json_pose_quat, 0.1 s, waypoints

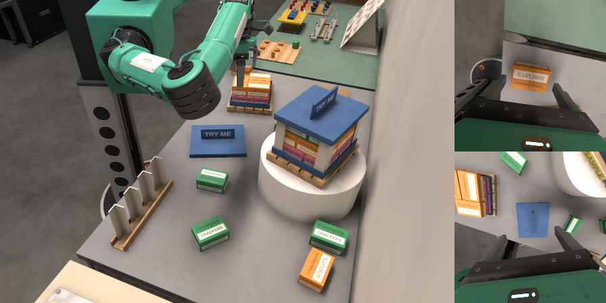R 403 -199 266, -1 0 -100, 23 -97 0, 103. L 425 297 61, 0 -1 -100, 95 -31 0, 101. Base. Camera 415 -1155 778, -3 75 -66, 100 4 0
{"right": {"position": [0.403, -0.199, 0.266], "rotation": [0.000, -0.993, -0.115, 0.004], "gripper": 0.103}, "left": {"position": [0.425, 0.297, 0.061], "rotation": [0.002, 0.811, 0.585, -0.002], "gripper": 0.101}, "base": [0.000, 0.000, 0.000]}

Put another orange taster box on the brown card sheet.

{"right": {"rotation": [-0.003, -0.993, -0.115, 0.000]}, "left": {"position": [0.425, 0.297, 0.037], "rotation": [0.003, 0.810, 0.586, -0.001]}}
